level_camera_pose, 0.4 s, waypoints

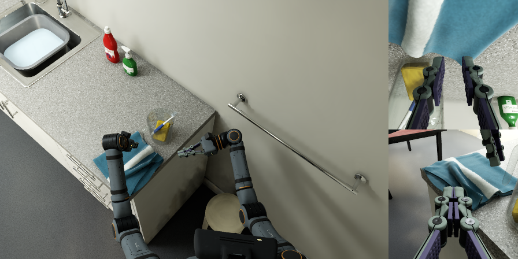R 15 1389 706, -95 22 -23, -24 0 97, 0. L -204 1425 768, 20 87 46, -93 1 38, 22. Camera 1505, 4 86 51, 100 -5 0
R504847426405522477476500597000 L449856442520587546407501538022

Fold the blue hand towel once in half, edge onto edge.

L444858450516585551405500530022
